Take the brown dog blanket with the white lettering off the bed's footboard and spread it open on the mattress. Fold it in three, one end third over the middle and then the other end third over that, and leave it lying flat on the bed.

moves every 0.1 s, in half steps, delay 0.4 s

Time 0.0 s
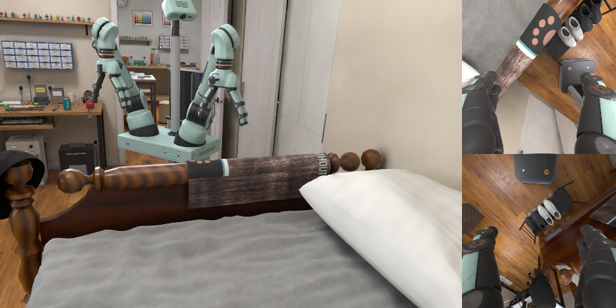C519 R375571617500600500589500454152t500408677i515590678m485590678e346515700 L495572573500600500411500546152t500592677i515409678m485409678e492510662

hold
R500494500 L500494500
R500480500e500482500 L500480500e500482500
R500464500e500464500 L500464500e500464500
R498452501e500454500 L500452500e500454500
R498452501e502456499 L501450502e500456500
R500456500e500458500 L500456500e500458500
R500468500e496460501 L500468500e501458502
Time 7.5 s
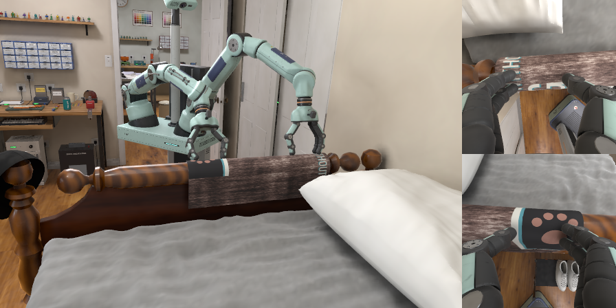C519 R485609563520574436404500470084t500446676i515552678m485552678e417547677 L581605586508597477404500470086t500555677i515447678m485447678e511508656

R504500500t500505500i500495500m500495500 L495500498t500495500i500505500m500505500
R504500500t500505500i500495500m500495500 L495502498t500495500i500505500m500505500
R504502500t500505500i500495500m500495500 L495502498t500495500i500505500m500505500
R504502500t500505500i500495500m500495500 L495502498t500495500i500505500m500505500
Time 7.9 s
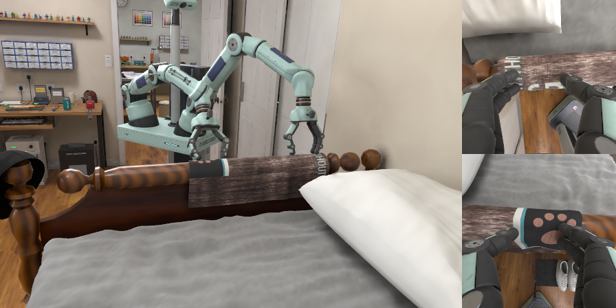C519 R486609563520574436405500470075t500449676i515547678m485548678e418547677 L580605585508597477405500470077t500551677i515452678m485451678e511508656

R504502500t500505500i500495500m500495500 L495502498t500495500i500505500m500505500
R504502500t500505500i500495500m500495500 L495502498t500495500i500505500m500505500
R504502500t500505500i500495500m500495500 L495502498t500495500i500505500m500505500
R504502500t500505500i500495500m500495500 L495502498t500495500i500506500m500505500
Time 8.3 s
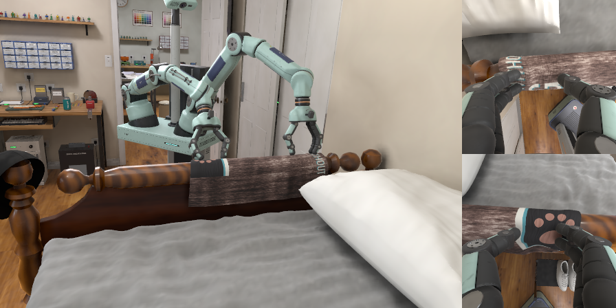C519 R487608564520574436404500470066t500453677i515541678m485543678e419548677 L579605585508597477404500470069t500547677i515456678m485455678e511508656

R504502500t500505500i500495500m500494500 L495502498t500495500i500506500m500505500
R506502500t500505500i500495500m500494500 L495502498t500495500i500506500m500505500
Rt500505500i500495500m500494500 L495502498t500495500i500506500m500505500
R504502500t500505500i500495500m500494500 L495502498t500494500i500506500m500506500
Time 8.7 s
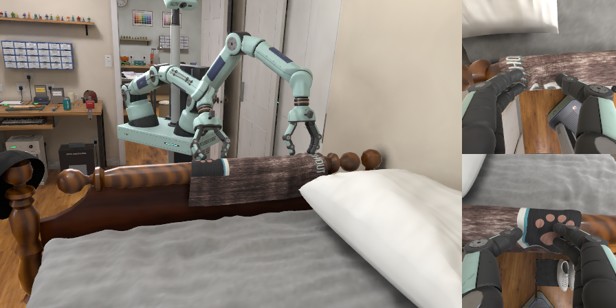C519 R488608564520574436404500470057t500457677i515536678m485539678e419548678 L578605585508597477404500470061t500543677i515461679m485459678e510507656

R504502499t500505500i500495500m500494500 L494502496t500494500i500506500m500506500
R504502499t500505500i500495500m500494500 Lt500494500i500506500m500506500
R504502499t500506500i500495500m500494500 L497502497t500494500i500506500m500506500
R504502499t500506500i500495500m500494500 L495502498t500494500i500506500m500506500
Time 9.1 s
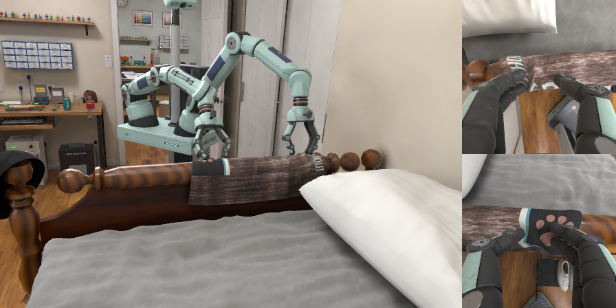C519 R489608564520574436405500470047t500462677i515530678m485533678e420549678 L577605585507597477404500470051t500538677i515467679m485463678e510507657

R504502500t500506500i500495500m500493500 L495502498t500494499i500506499m500506499
R504502499t500506499i500495500m500493499 L497502497t500493499i500507499m500506499
R504502499t500506499i500495500m500493499 L497502497i500506500m500506500
R504502500t500506499i500495500m500493499 L495500498t500494500i500505500
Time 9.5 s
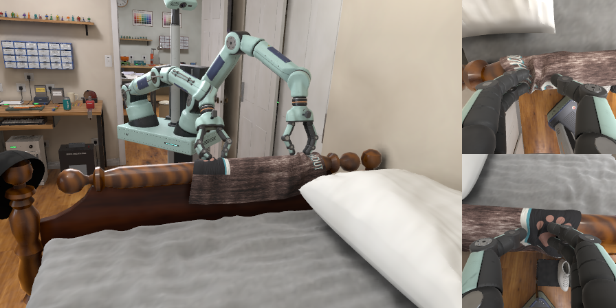C519 R490608565520574436405500470038t500466677i515524678m485528679e421550678 L576605584507597477404500470040t500533677i515473679m485469678e509507657

R504500500i500495500 L495500498t500495500i500505500m500505500
R504500500t500505500i500495500m500495500 L495500498t500495500i500506500m500506500
Rt500505500i500495500m500495500 Lt500494500i500506500m500506500
R503500501t500505500i500495500m500495500 L497500499t500494500i500506500m500505500
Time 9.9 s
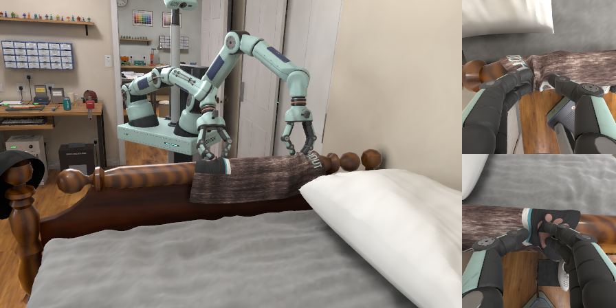C519 R491608565520574436405500470027t500470677i515518678m485521678e422551678 L574605584507597477404500470028t500528677i515480678m485475678e509506657

Rt500506500i500495500m500494500 Lt500494500i500506500m500506500
R500500500t500506500i500494500m500494500 L500500500t500493499i500506499m500506499
Rt500506499i500494499m500493499 Lt500493499i500506499m500506499
Rt500501499i500493499m500492499 Lt500493499i500506499m500506499
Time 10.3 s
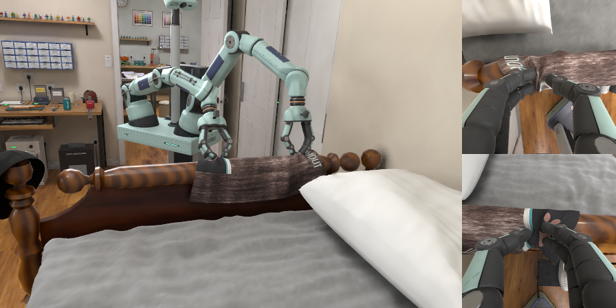C519 R492608565520574436404500470018t500474677i515513678m485517678e422552678 L573605583507597477404500470018t500523677i515485679m485480678e508506657

Rm500492499 Lt500494500i500505500m500506500
Rm500492499 Lt500499500i500506500
Rt500506498i500496498m500494497 Lt500499499m500507499
Rt500518494i500489495m500488494 Li500504498m500508498
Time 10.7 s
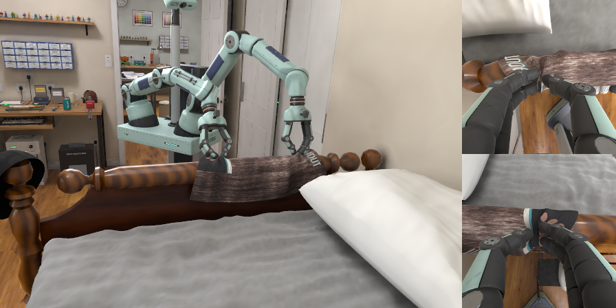C519 R492608566520574436404500471010t500478678i515508679m485512679e422551679 L573605583507597477404500470007t500517677i515491678m485485678e508506657

Rt500527488i500482490m500481489 Lm500508498
R499496498t500528487i500480489m500480489 L498498501m500508499
R499488498m500480489 L497492503i500502499
R500474496t500527487 L498480505t500488495i500509496m500508496
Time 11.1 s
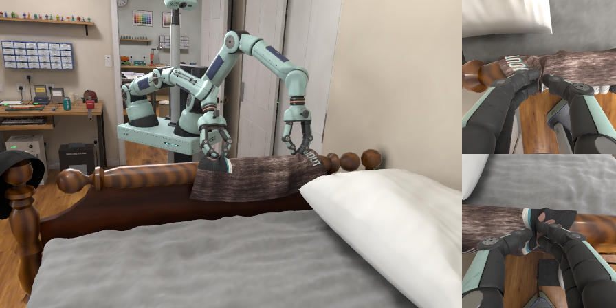C519 R492608565519574436404500471007t500477677i515505678m485507679e422551679 L573605584508597477404500470005t500518678i515493680m485488679e508506657

R502454495 L497464510t500477490i500517492m500515492
R500450496 L498458511t500468484i500524488m500522488
R500462496 L497468510
R500476496 L498478505
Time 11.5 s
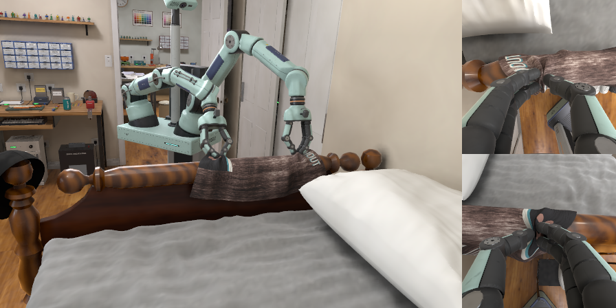C519 R492607565519574436404500471002t500480676i515504678m485505678e422552678 L573604584507597477404500470004t500519678i515493679m485492680e508505658

R500480496e513558495 L497484503
R500484500e512554498 L498484505
R499490503e504522500 L498482505
Re499496503 L500486504
